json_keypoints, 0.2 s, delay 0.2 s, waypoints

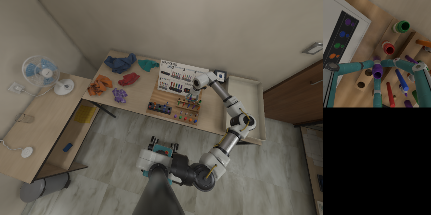R 608 -113 85, 0 0 -100, -100 -3 0, 16, tips 0 -14 199, 13 7 199, -12 8 199. Base. Camera 115 10 999, 34 11 -93, 29 -96 0
{"arm": {"points": [607.6, -113.3, 205.3, 625.9, -112.5, 85.3, 590.0, -113.8, 85.2], "thumb": [0.0, -13.9, 198.7], "index": [12.7, 7.2, 198.9], "middle": [-12.4, 7.7, 199.3]}, "base": [0.0, 0.0, 0.000]}

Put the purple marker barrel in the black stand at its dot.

{"arm": {"points": [607.4, -112.6, 253.6, 618.2, -112.6, 133.7, 597.9, -113.5, 133.6], "thumb": [0.0, -0.9, 194.7], "index": [-3.3, -1.8, 192.9], "middle": [3.6, -2.3, 192.3]}, "base": [0.0, 0.4, 0.000]}
